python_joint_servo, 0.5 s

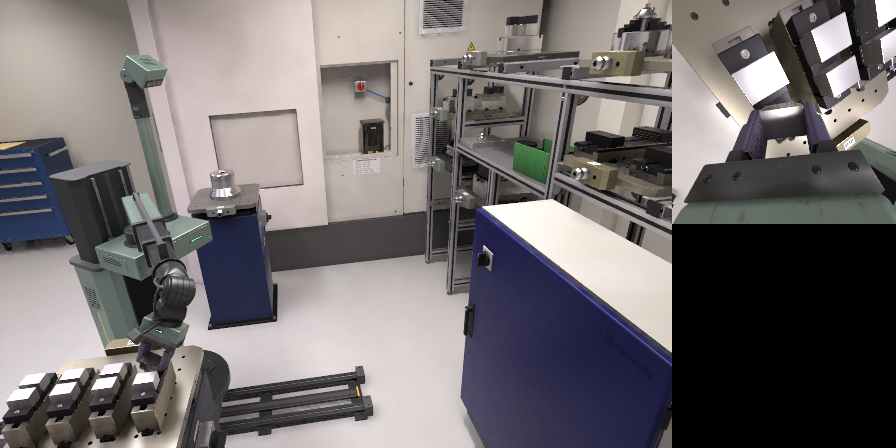R joints 29 128 128 -30 -90 -141, 579 -401 173, -24 -44 -87, -88 -28 38, 45. Torso joints 618. Base. Camera 1372 -833 836, -47 79 -40, 87 48 -6
arm.servo_j([0.512, 0.128, 0.128, -0.520, -1.564, -2.457])
arm.gripper.move(0.045)
torso.move(0.618)
base.move(0.000, 0.000, 0.000)

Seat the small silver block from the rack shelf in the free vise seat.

arm.servo_j([0.516, 0.120, 0.120, -0.501, -1.455, -2.615])
arm.gripper.move(0.036)
